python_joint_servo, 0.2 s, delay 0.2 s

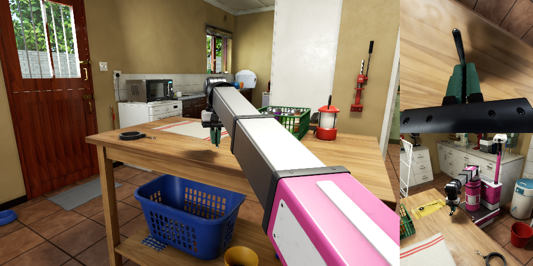R joints -42 104 183 221 0 -104 5, 622 614 962, 0 0 -100, -61 79 1, 6. Camera -114 213 1186, 82 52 -23, 53 -85 -1
arm.servo_j([-0.730, 1.813, 0.183, 0.221, 0.007, -1.811, 0.079])
arm.gripper.move(0.006)

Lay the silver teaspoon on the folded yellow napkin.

arm.servo_j([-0.621, 1.824, 0.179, 0.217, 0.008, -1.822, 0.273])
arm.gripper.move(0.000)
